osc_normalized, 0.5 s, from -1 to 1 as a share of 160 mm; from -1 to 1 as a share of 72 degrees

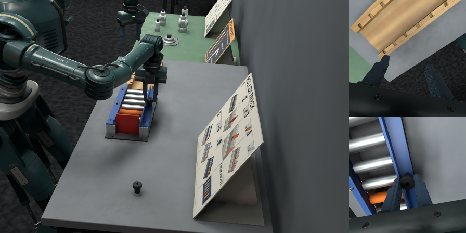R 466 -9 85, 0 0 -100, 100 2 0, 24. L 322 410 152, 0 0 -100, -76 -65 0, 66. Base. Camera 650 -1512 858, -5 87 -49, 99 9 5

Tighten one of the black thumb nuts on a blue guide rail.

[0.000, 0.000, 0.000, 0.001, -0.003, -0.002, 0.30, 0.000, 0.000, 0.000, 0.000, 0.000, 0.000, -0.20, 0.000, 0.000, 0.000]
